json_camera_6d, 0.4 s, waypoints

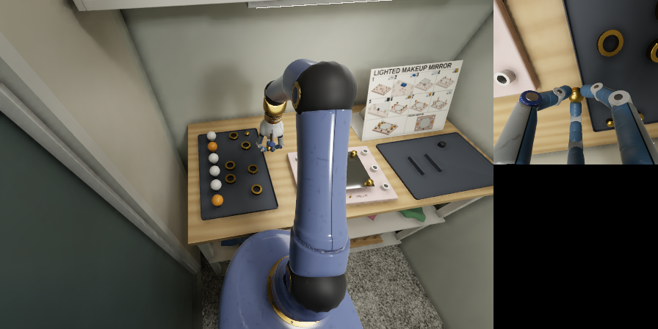R 89 -70 839, -1 59 80, -83 -45 33, 15, tips 0 -15 146, 15 8 146, -13 8 146. Base. Camera 707, 0 -60 -80
{"arm": {"position": [0.089, -0.070, 0.839], "rotation": [-0.559, 0.665, -0.496, -0.829, -0.452, 0.328], "gripper": 0.015, "thumb": [0.000, -0.015, 0.146], "index": [0.015, 0.008, 0.146], "middle": [-0.013, 0.008, 0.146]}, "base": [0.000, 0.000, 0.000]}

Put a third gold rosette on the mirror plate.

{"arm": {"position": [0.233, -0.066, 0.808], "rotation": [-0.633, 0.623, -0.459, -0.774, -0.507, 0.379], "gripper": 0.001, "thumb": [0.000, -0.001, 0.139], "index": [-0.003, -0.002, 0.135], "middle": [0.005, -0.003, 0.135]}, "base": [0.000, 0.000, 0.000]}
